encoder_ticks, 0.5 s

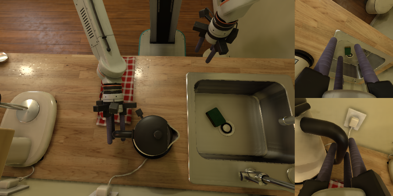R joints 124 12 23 72 20 21 63, 956 -179 1074, 93 7 -35, 34 -43 83, 37. L joints 143 25 41 95 -18 -86 106, 610 147 1081, 0 0 -100, -64 77 0, 55. Torso joints 705. Camera 963 -43 1601, -29 -6 -96, -5 100 -5
3460,2182,2307,2872,2277,2291,2767,37,3671,2332,2512,3124,1840,1069,3252,55,705

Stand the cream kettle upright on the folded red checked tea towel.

3472,2192,2318,2875,2291,2278,2777,0,3672,2334,2512,3127,1839,1071,3253,55,706
